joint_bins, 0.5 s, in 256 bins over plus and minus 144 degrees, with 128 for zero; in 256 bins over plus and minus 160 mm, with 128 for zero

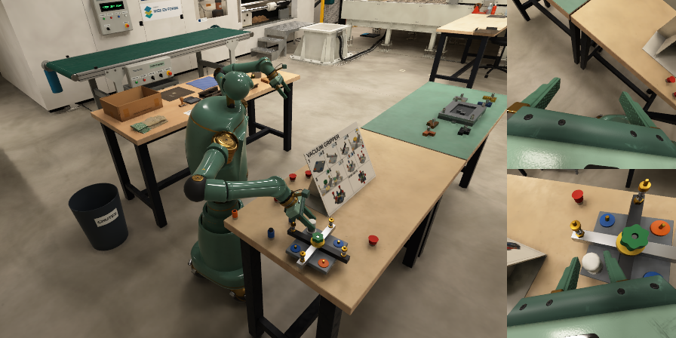R joints 79 104 -77 126 -134 53 31, 462 -489 92, 67 -10 -74, -14 -99 0, 44. L joints 71 123 -36 129 -85 74 -13, 369 435 277, 61 -10 -79, -17 -99 0, 110. Torso joints 257. Base. Camera 346 -1427 953, -9 83 -55, 100 8 -5

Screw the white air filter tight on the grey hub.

126 126 139 125 137 143 96 100 128 128 128 128 128 128 128 255 128 128 128 128
